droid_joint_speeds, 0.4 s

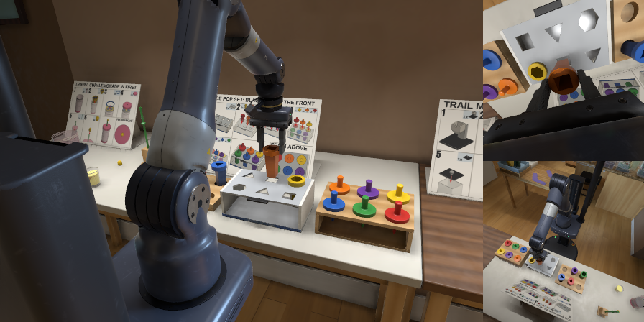R joints 1 37 83 0 60 -1, 531 -8 193, 0 -1 -100, -1 100 -1, 51. Torso joints 547. Base. Camera -326 -326 596, 81 39 -43, 41 -91 -6

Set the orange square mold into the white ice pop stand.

[0.01, 0.10, 0.03, 0.02, -0.14, 0.00, 0.64, 0.000, 0.000, 0.000, 0.000]
